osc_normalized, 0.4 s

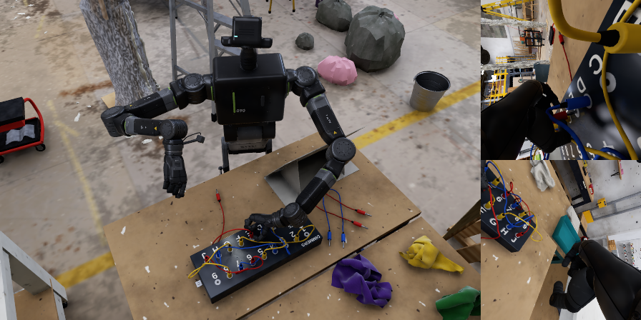R 435 -306 335, 15 -40 -91, 94 35 0, 17, tips 17 25 107, 17 70 108, 6 43 75, -10 40 67, -22 39 60. L 503 -42 87, 43 -57 -70, 80 60 1, 11, tips 16 -28 107, 18 -66 107, 6 -44 69, -10 -41 63, -22 -40 56. Base. Camera 1167 -92 1365, -64 2 -77, 7 100 -3

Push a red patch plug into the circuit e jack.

[0.001, -0.007, -0.002, 0.002, 0.002, 0.000, 0.65, 0.000, 0.000, 0.000, 0.000, 0.000, 0.000, 0.000, 0.000, 0.000, 0.000, 0.000, 0.000, 0.000, 0.000, 0.000, -0.003, -0.021, 0.070, 0.127, 0.091, -0.180, 0.71, -0.001, -0.004, -0.011, 0.000, 0.000, 0.000, -0.003, -0.001, 0.033, 0.001, 0.000, 0.012, 0.006, 0.003, 0.014, 0.000, 0.000, 0.000]
